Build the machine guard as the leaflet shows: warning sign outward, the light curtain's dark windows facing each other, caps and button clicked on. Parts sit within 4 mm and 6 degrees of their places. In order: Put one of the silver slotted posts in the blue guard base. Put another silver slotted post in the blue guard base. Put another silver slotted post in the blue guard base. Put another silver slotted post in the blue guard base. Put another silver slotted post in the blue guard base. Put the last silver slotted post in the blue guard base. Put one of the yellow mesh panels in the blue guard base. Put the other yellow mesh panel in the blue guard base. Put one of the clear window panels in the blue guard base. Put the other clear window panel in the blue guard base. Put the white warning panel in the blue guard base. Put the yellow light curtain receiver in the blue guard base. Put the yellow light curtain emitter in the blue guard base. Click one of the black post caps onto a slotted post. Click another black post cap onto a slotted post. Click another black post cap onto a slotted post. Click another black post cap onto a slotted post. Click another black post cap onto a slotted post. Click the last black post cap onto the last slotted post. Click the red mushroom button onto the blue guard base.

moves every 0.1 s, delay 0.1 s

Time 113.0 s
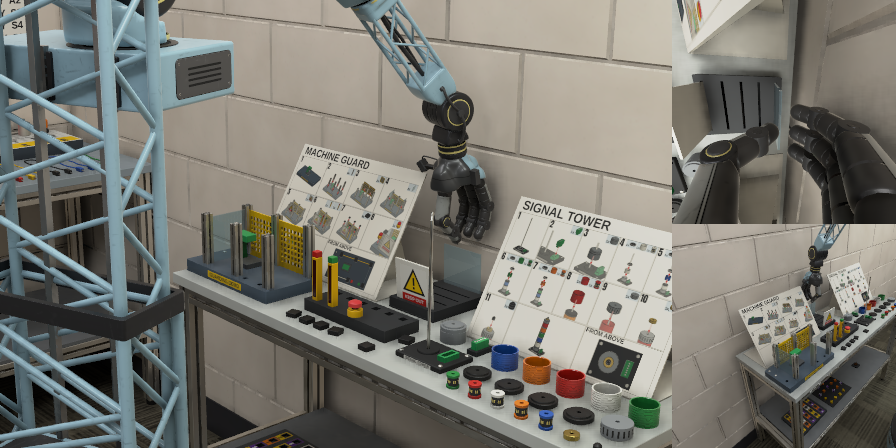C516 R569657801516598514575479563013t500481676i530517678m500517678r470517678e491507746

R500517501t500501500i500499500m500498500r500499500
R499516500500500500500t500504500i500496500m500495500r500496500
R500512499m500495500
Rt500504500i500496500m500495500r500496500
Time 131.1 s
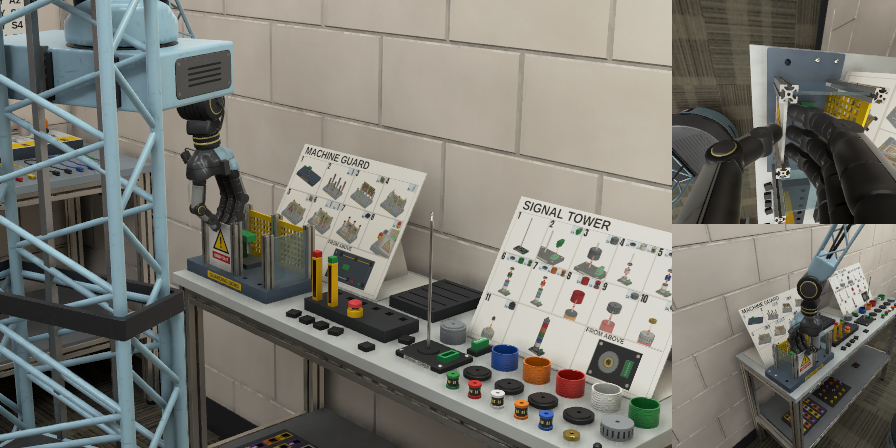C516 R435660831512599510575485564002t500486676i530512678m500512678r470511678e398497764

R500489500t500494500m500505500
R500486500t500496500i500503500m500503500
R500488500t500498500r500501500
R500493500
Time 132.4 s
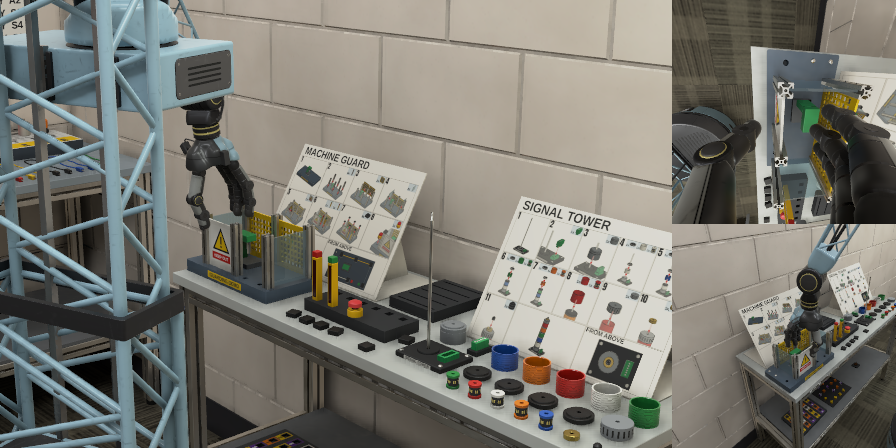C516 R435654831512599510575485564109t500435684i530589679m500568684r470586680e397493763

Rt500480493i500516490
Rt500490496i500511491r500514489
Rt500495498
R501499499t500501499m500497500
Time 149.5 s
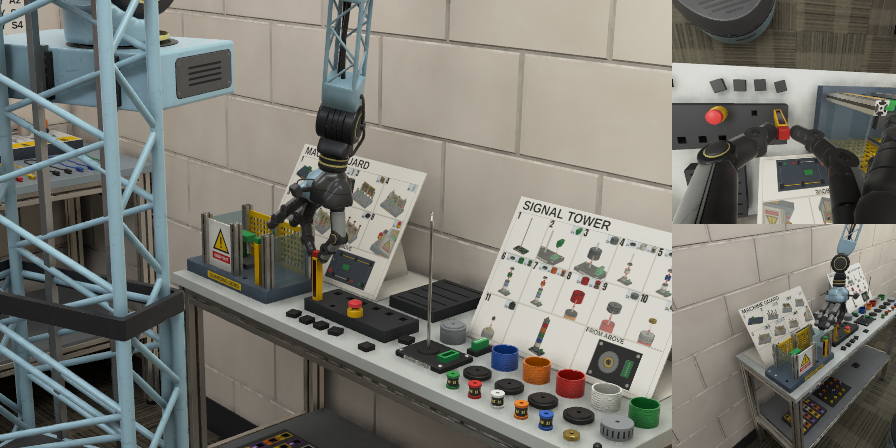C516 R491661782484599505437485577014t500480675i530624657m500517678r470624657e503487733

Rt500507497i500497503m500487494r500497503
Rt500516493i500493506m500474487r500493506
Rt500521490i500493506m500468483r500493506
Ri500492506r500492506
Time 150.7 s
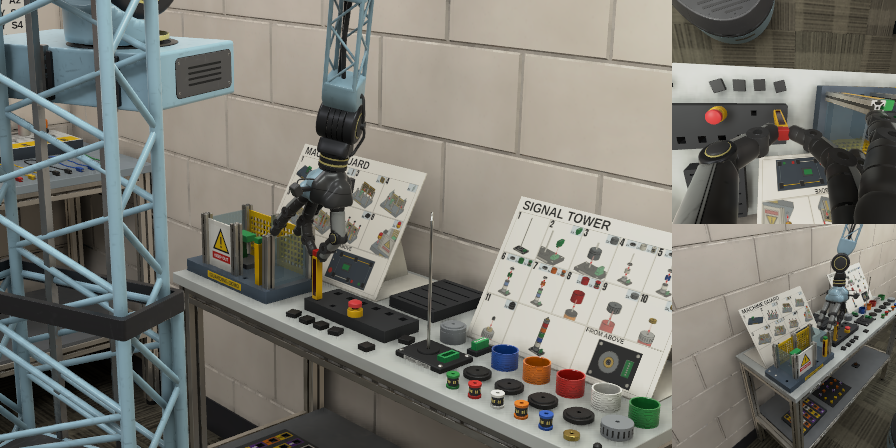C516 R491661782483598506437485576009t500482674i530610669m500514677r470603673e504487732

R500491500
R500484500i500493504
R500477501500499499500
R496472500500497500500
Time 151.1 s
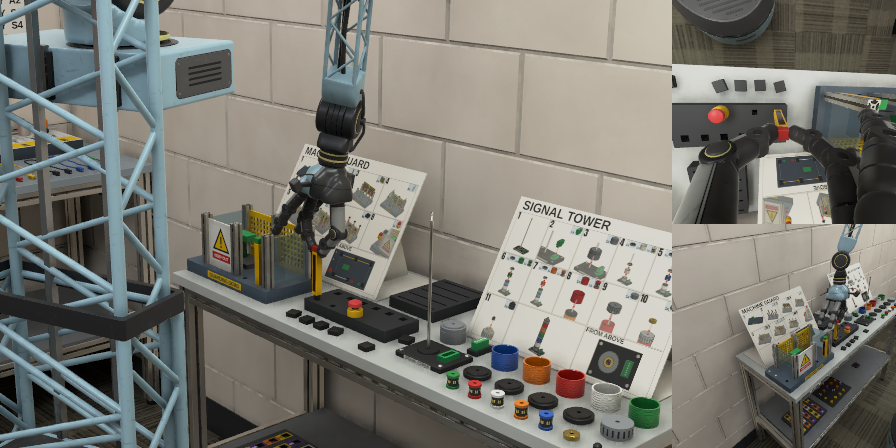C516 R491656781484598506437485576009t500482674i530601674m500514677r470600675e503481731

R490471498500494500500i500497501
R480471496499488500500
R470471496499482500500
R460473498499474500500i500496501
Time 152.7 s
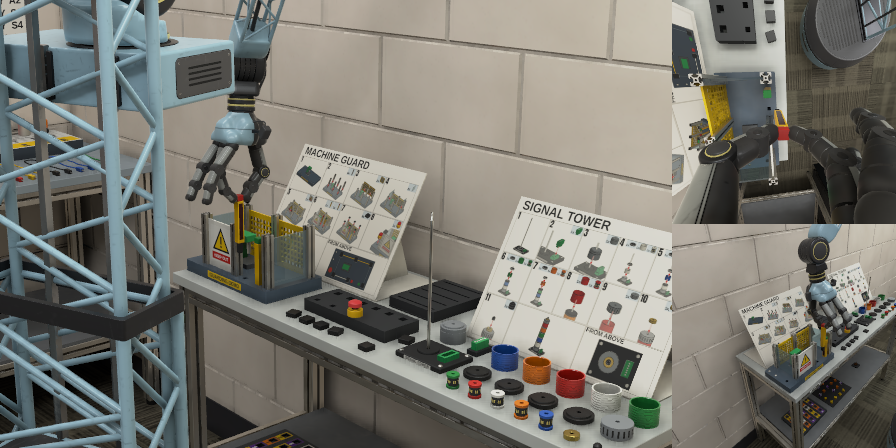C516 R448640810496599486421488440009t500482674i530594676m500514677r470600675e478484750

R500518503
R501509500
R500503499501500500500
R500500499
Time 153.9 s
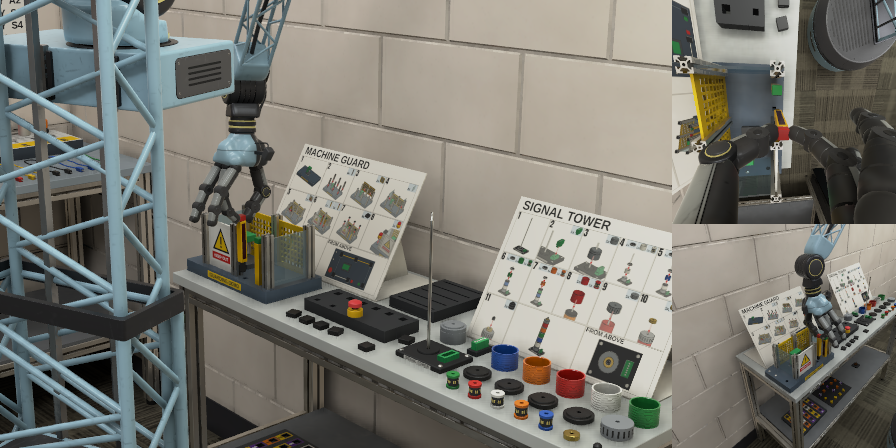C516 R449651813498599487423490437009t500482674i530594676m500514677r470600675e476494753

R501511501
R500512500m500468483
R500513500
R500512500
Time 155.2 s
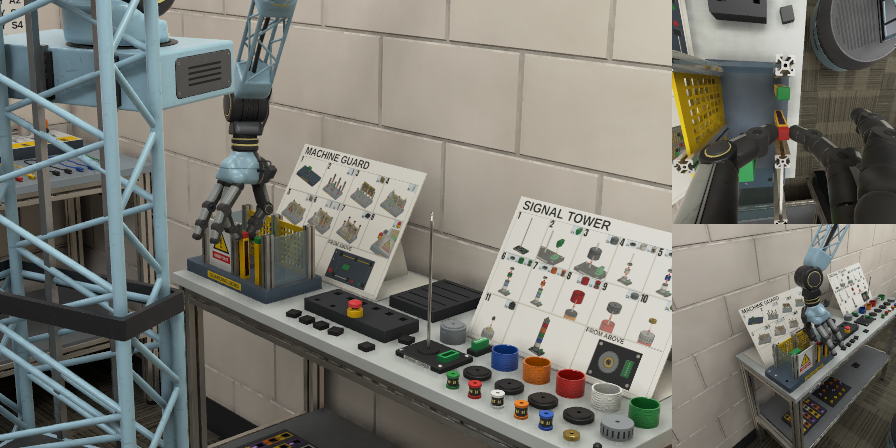C516 R450660814498599487423490437011t500481675i530594676m500516678r470600675e475502754

R500499500m500500499
R500496500t500497499i500502499m500502499r500502499
R500492500m500503499
R501487500
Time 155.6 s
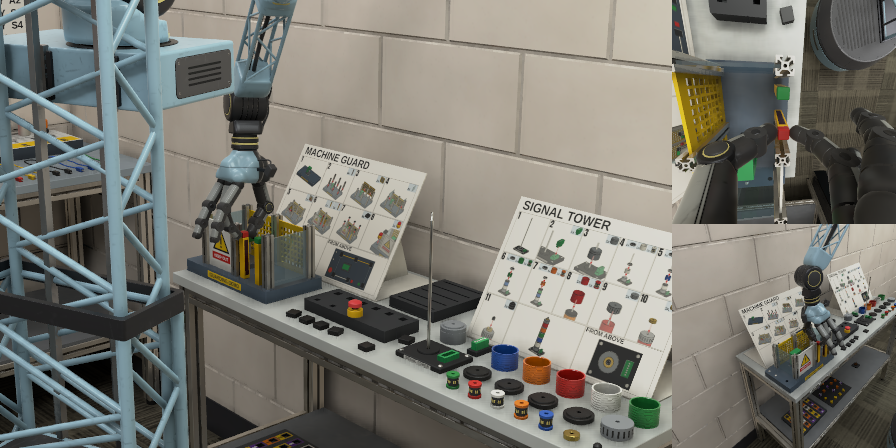C516 R450659814498599487423490437016t500478675i530595676m500518677r470600674e475502754

R501484499500501500500t500499501i500529481m500501501r500524483
R503481496500504500500t500501502m500498502
R506480491501508500500i500524484m500498501
R514482482501517500500t500503501m500498500
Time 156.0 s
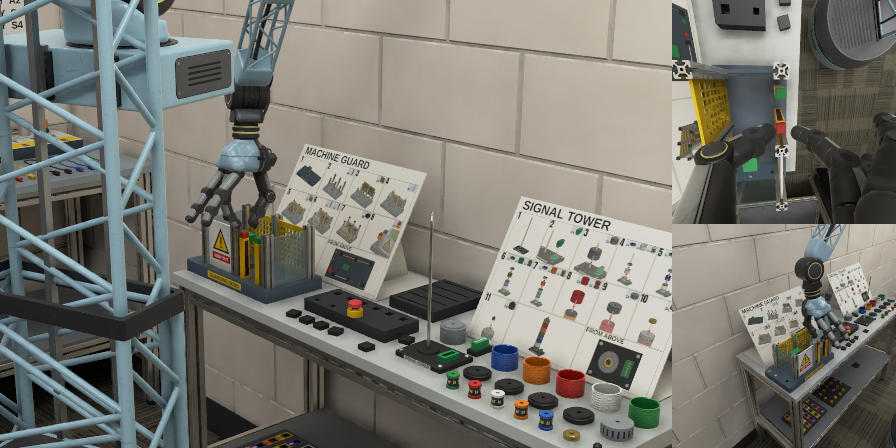C516 R451653813497599487420490440018t500477675i530620660m500519678r470621661e476496753

R521484472502525500500t500501500m500497499
R530487461502533499500t500506498i500496504m500489496r500498501
R534490453503539498500t500501500i500500501m500499500r500501499
R537495449502542498500t500505499i500498502m500495499r500499500
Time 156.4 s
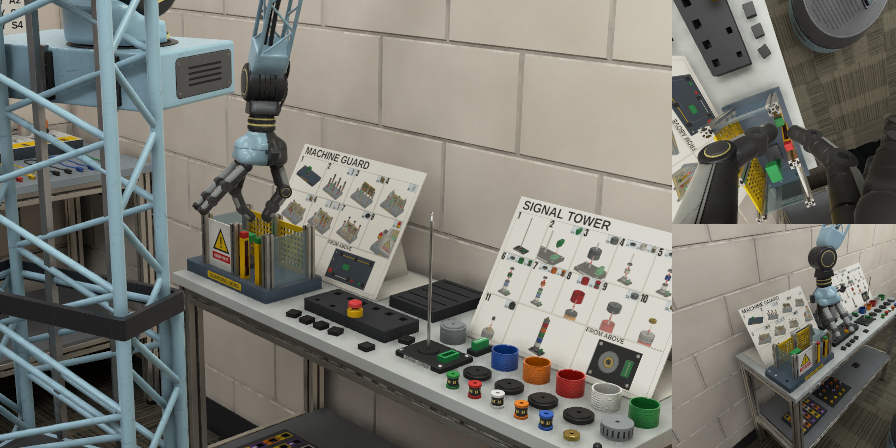C516 R460647800494600493403493476009t500480675i530624658m500512676r470623659e481482747

R537499449502542497500t500500501i500501499m500505502r500502498
R538504449501542497500i500501499
R536508451501541497500
R531513457500536497500i500502498
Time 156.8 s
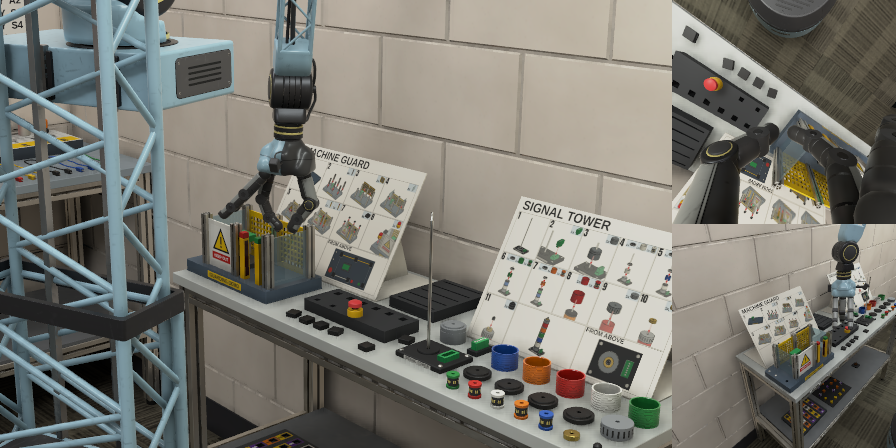C516 R478648776496600500410496543011t500481676i530623659m500516678r470624657e482469742

R524517466500530497500
R516522478500521497500
R510527487499512498500
R505534494499505499500
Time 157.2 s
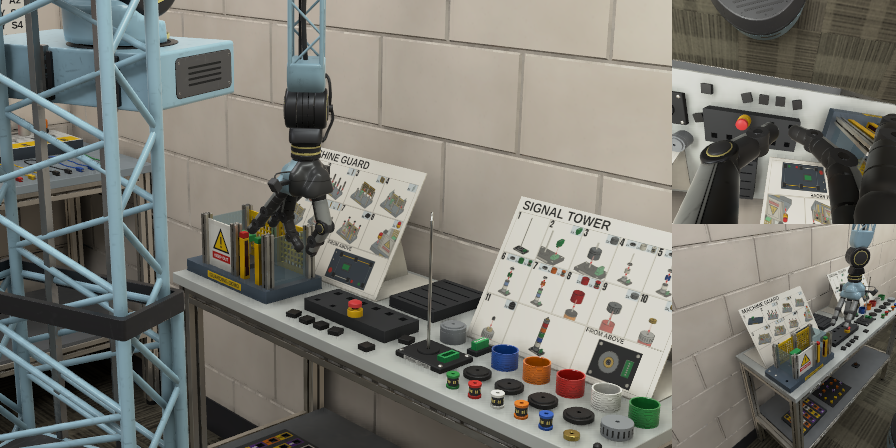C516 R485655766499600501428498570012t500481676i530623659m500516678r470624657e482471743

R502540497i500503497
R499541499
R498537500
R499528500
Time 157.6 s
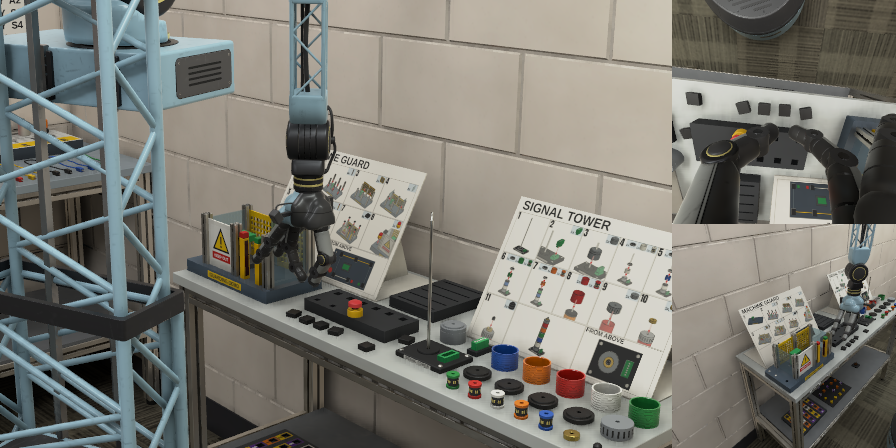C516 R486673765499600500430499572012t500481676i530622659m500516678r470624657e482490749

R501519500
R500509500
hold
hold
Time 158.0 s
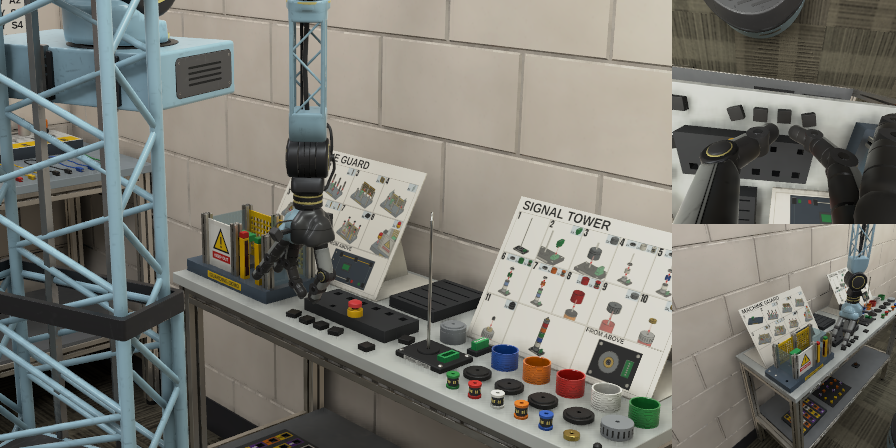C516 R486678765499600500430499571012t500481676i530622659m500516678r470624657e482495750

R500500499
hold
R500504499
R499509500500501500500
R498514499
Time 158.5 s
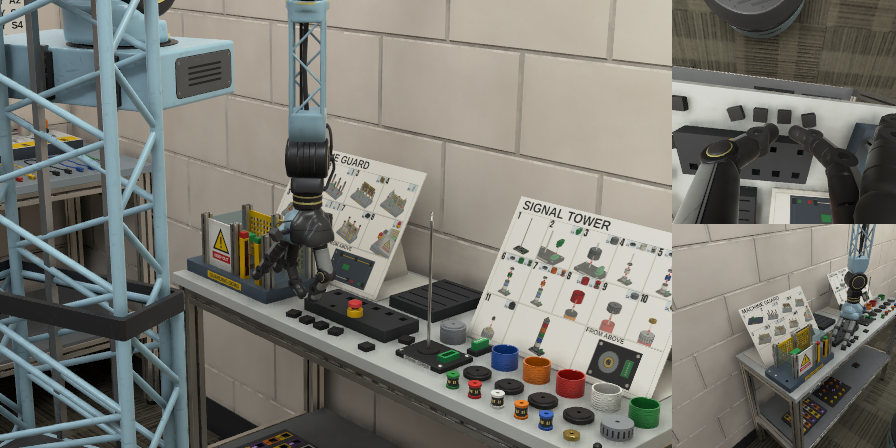C516 R486679765499600500430499571012t500481676i530622659m500516678r470624657e481495750

R498515499
R499514500
R500513500
R500510500
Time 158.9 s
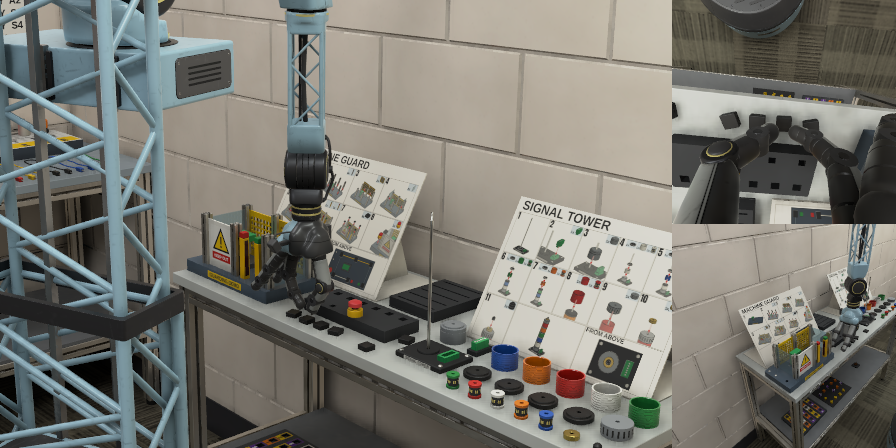C516 R485685765499600500431499572012t500481676i530622659m500516678r470624657e481501751

R500508500t500502500i500502498m500499500
R500505500t500505500m500496500
Rt500505500
Rt500505500m500496500
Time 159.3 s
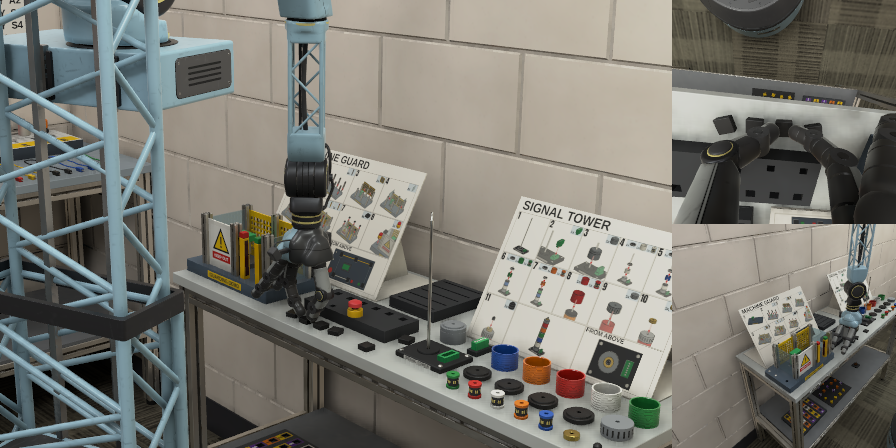C516 R485688765499600500431499572010t500482676i530622660m500516678r470624657e481505752

Rt500506500m500495500
Rt500506500m500494500
Rt500506499m500493499
Rm500492499
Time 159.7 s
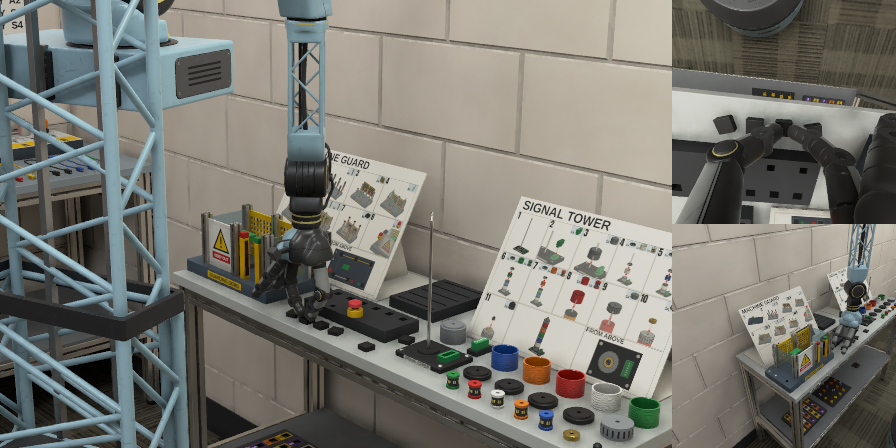C516 R485688765499600501431499572004t500487676i530621660m500514679r470624657e481504752

Rt500505497m500491496r500500501
Rt500514493i500499500m500477489r500495504
R500498499t500523488i500496503m500465480r500493506
R500492499t500525486i500493505m500462477r500493506
R500479500i500494504r500492506
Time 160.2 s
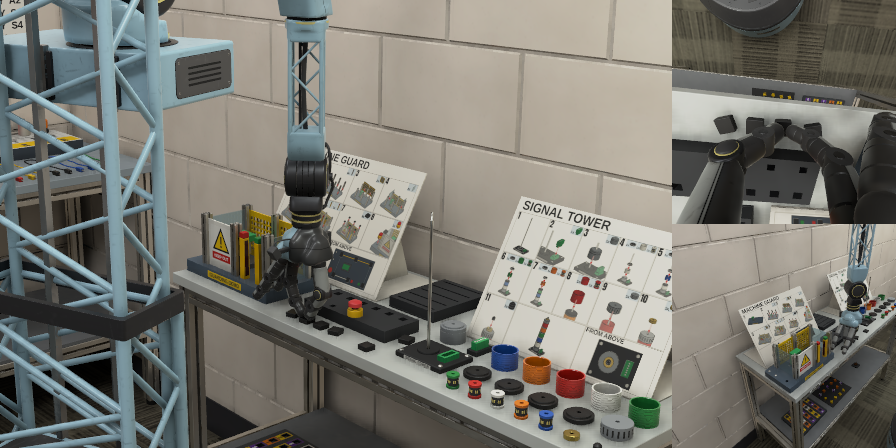C516 R485686765499600501431499572002t500488676i530613666m500513679r470619662e481503751

R500467500i500496503r500492506
R500452500r500492506
R500442501i500501499r500492505
R499434506500501500500r500492505
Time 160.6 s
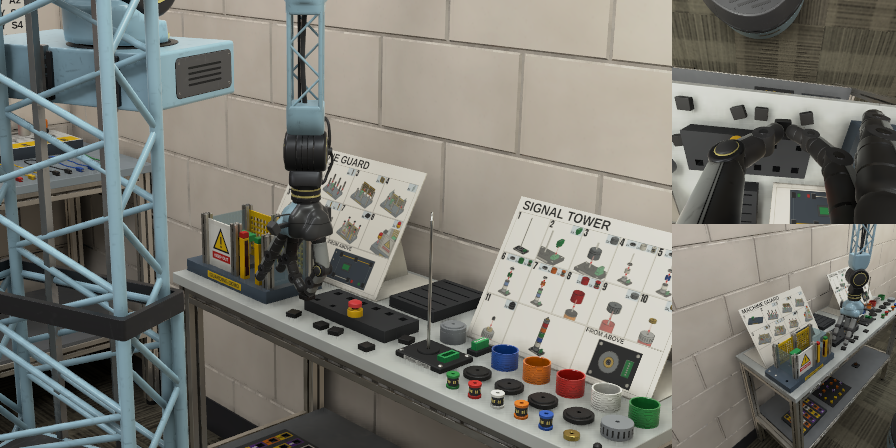C516 R485671765499600501431499572002t500488676i530608670m500513679r470611668e481491750

R496433511r500492505
R492440522r500492505
R488450533
R483460546
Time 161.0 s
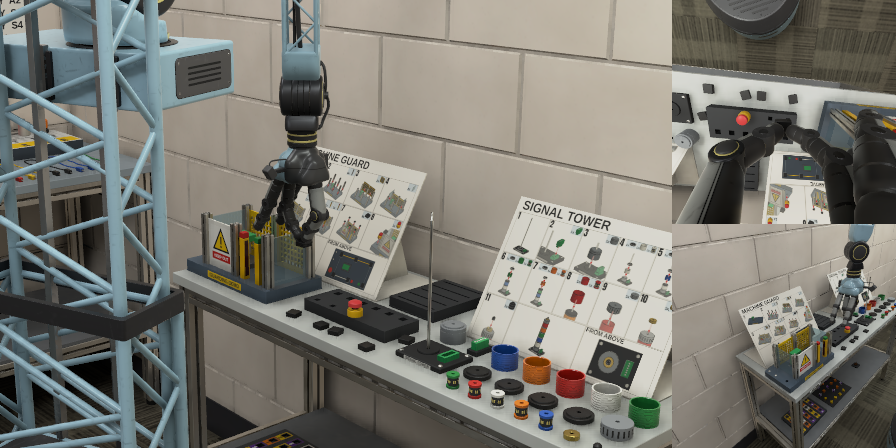C516 R483645771500600502431499572001t500488676i530603673m500513679r470601674e478466743

R479468556500501501500
R477476561
R477482562500501500500
R478487561500502500500
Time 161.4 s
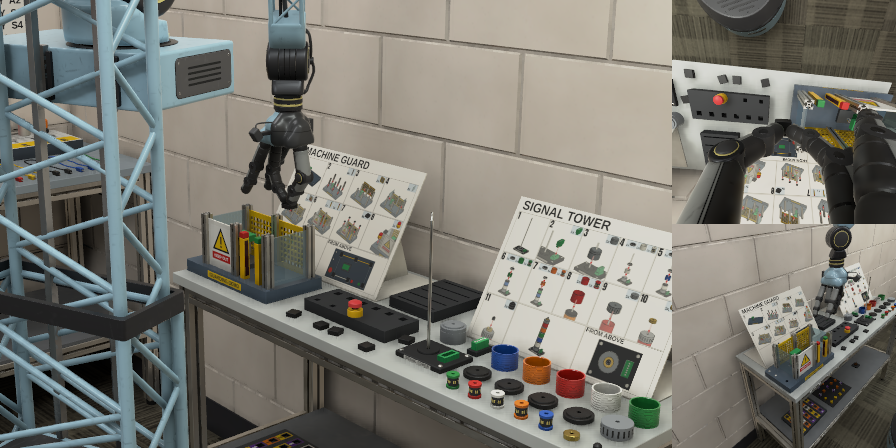C516 R474633794499600501432499573001t500488676i530603673m500513679r470599675e472459743

R476491561
R477495560501502500500
R478498560
R477502560502501500500
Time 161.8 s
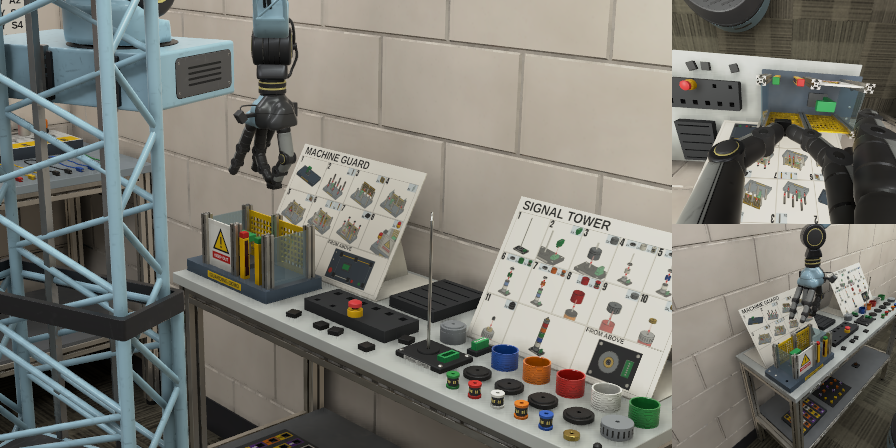C516 R465629820499600501434499575001t500488676i530603673m500513679r470599675e464466750

R477504561502501500500
R478506561
R478507559501501500500
R481508550
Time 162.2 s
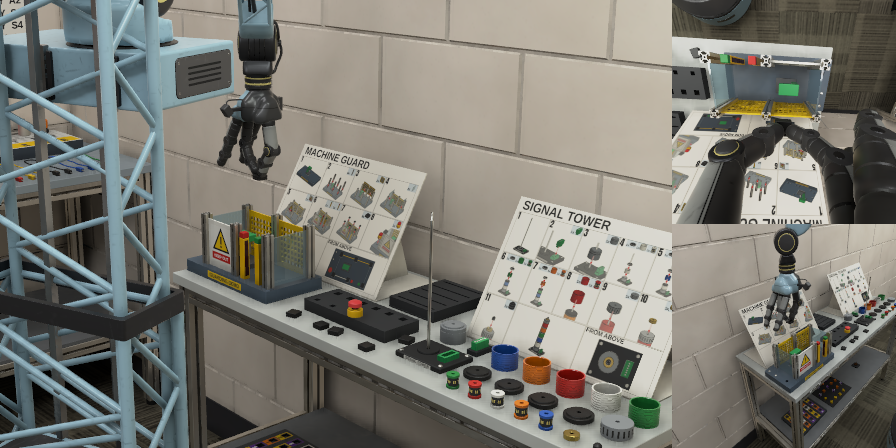C516 R455631845499600502435498576001t500488676i530603673m500513679r470599675e456481758

R485509539
R491510526502500500500
R495510516
R498509508
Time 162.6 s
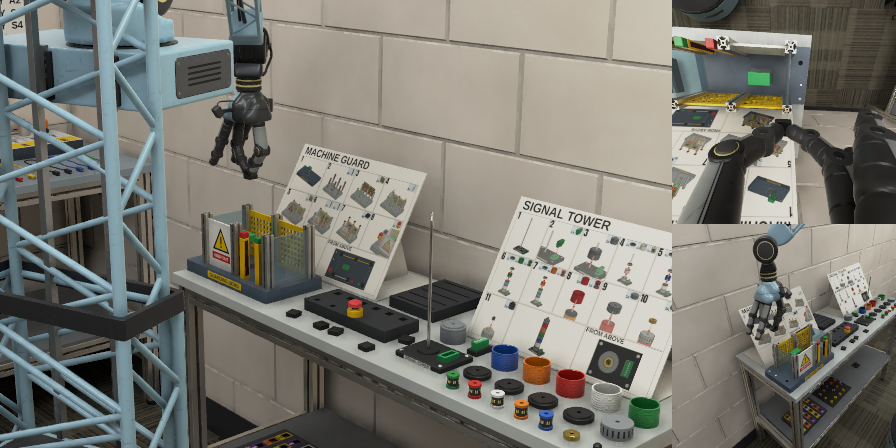C516 R450635860499600502435498576001t500488676i530603673m500513679r470599675e449499763

R499508503
R501506499
R501502499
hold
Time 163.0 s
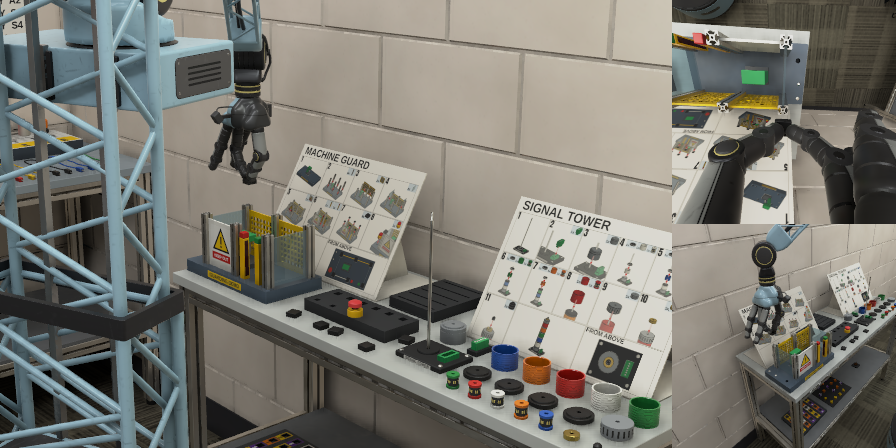C516 R449638862499600503435497576001t500488676i530603673m500513679r470599675e448504764

hold
R499506499
R497512498
R496518497
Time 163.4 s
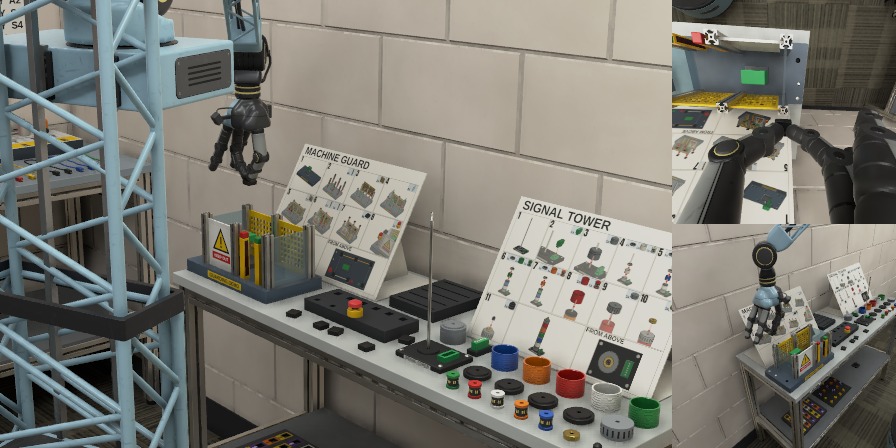C516 R449639861499600503435497576001t500488676i530603673m500513679r470599675e448504764

R496519498
R498519498
R499516499
R500513499
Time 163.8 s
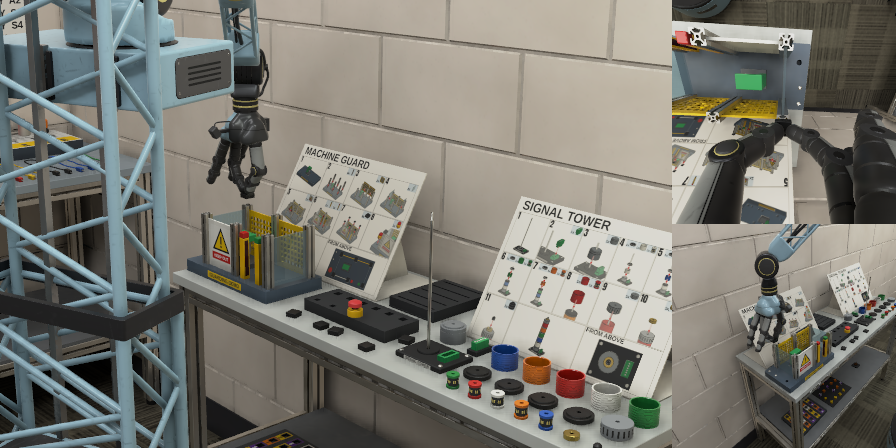C516 R448647861499600503435497576001t500488676i530603673m500513679r470599675e446510764

R500510499
R500507501
R500506500
hold
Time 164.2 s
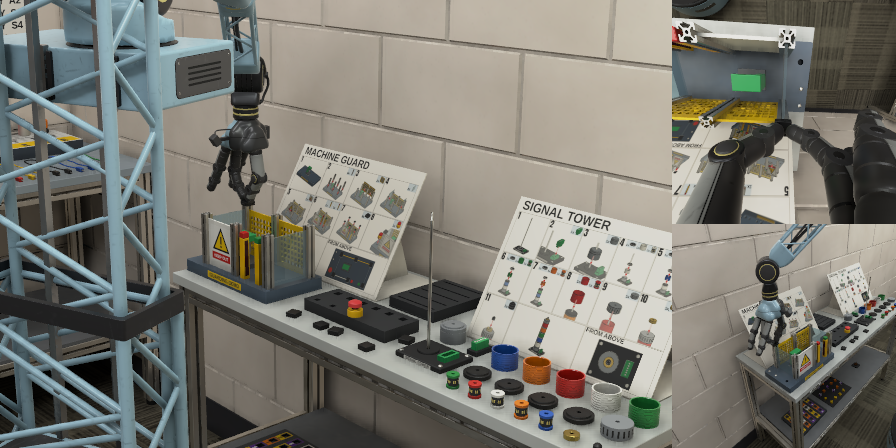C516 R448650861499600503435497576002t500488676i530603673m500513679r470599675e446514765

hold
R500499499
R500494499
R500486500
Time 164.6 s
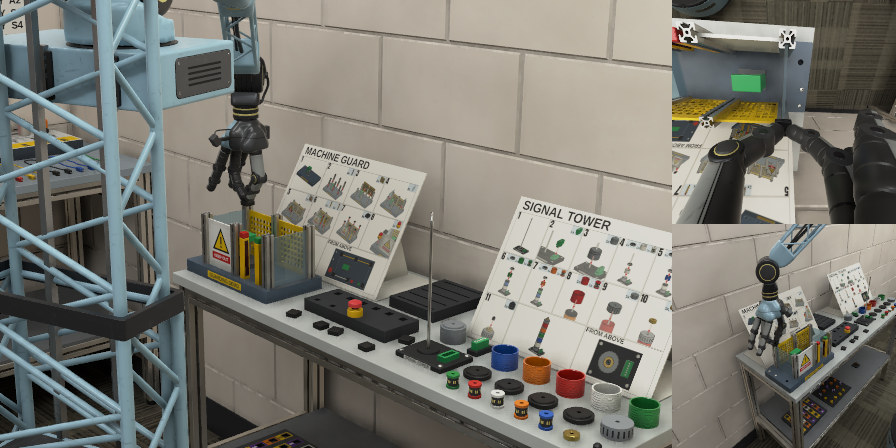C516 R448650860499600503435497576002t500488676i530603673m500513679r470599675e446513765

R500480500
R502476501
R503478502
R504481503
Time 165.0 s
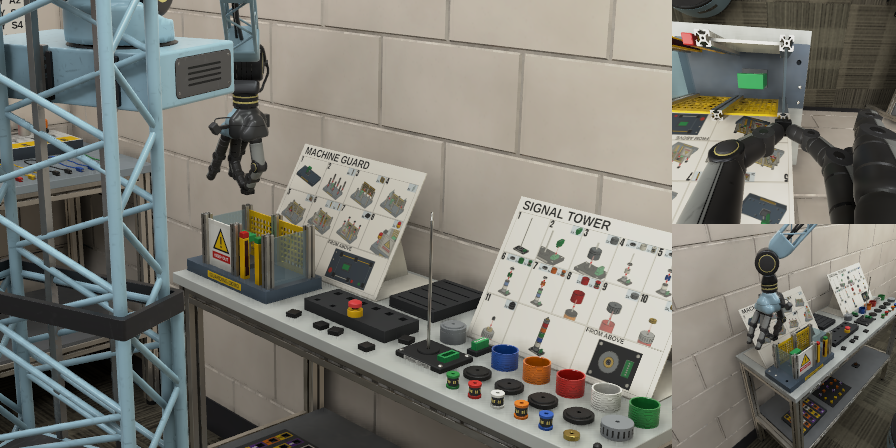C516 R448641861499600503435497576001t500488676i530603673m500513679r470599675e447505764

R503487502
R503493501
hold
hold
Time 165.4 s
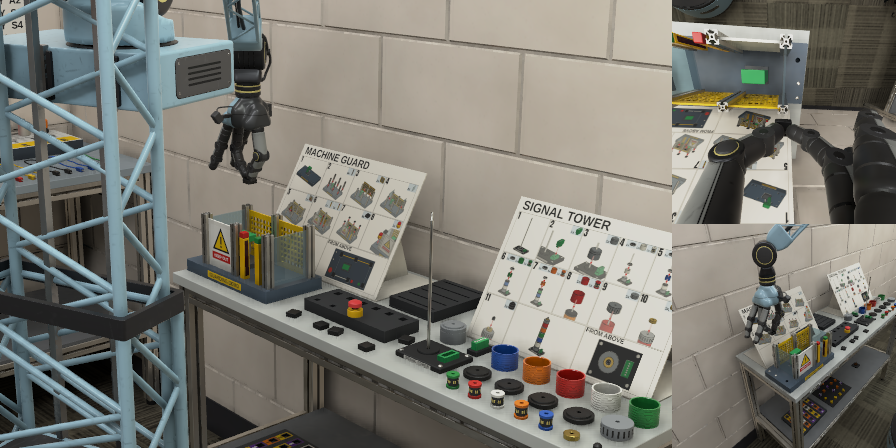C516 R449637862499600503435497576001t500488676i530603673m500513679r470599675e448503764

R500500500
R499501500
R498505499
R497511498500501500500
R497517497
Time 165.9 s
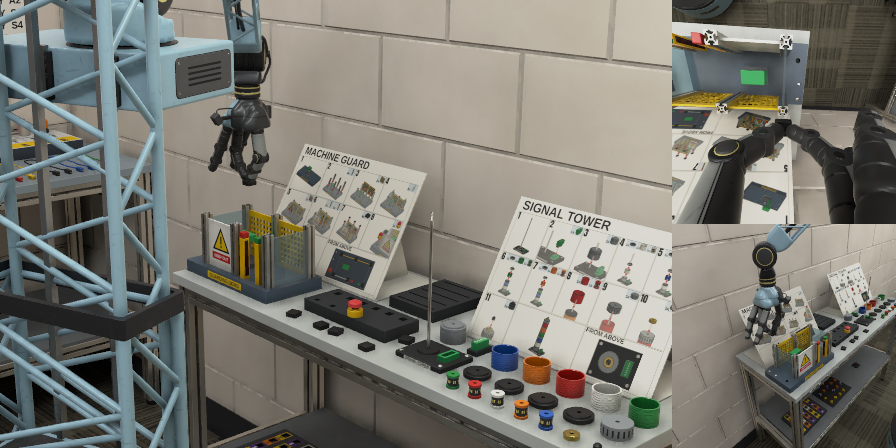C516 R449639861499600503435497576001t500488676i530603673m500513679r470599675e447504764

R497520497
R498520498
R499516500
R499513500
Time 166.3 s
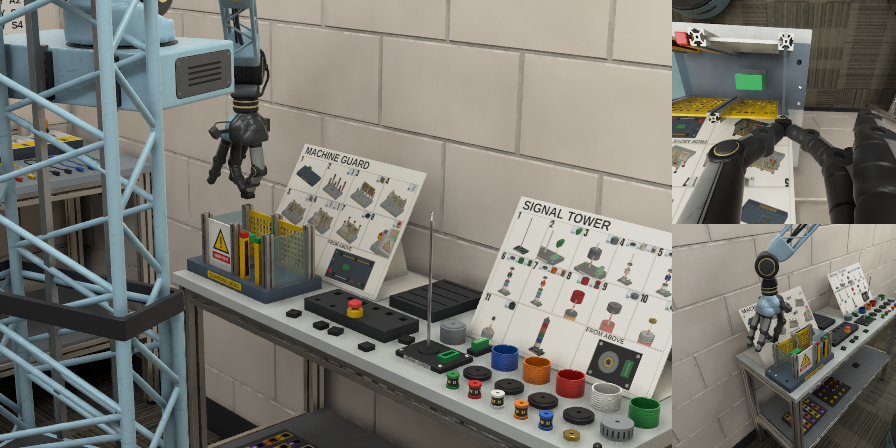C516 R448647861499600503436497577001t500488676i530603673m500513679r470599675e446510764

R499510499
R500507500
R500506500
hold
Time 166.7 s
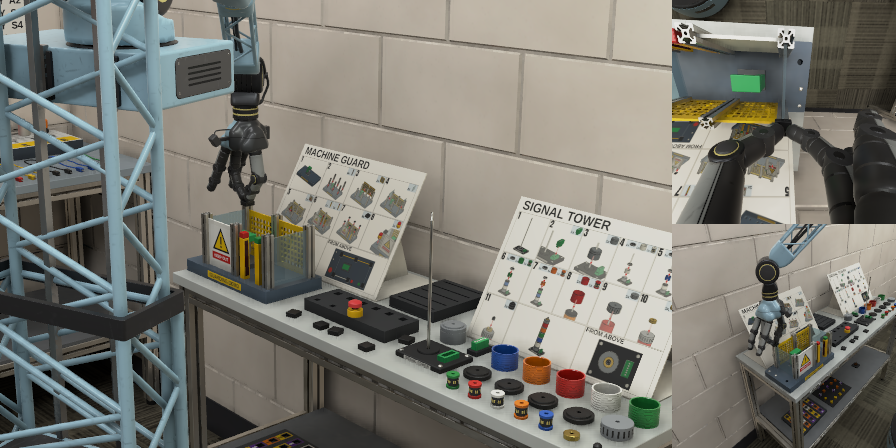C516 R448650861499600503436497577002t500488676i530603673m500513679r470599675e446514765

R500504499
hold
hold
R500500499
R500495499
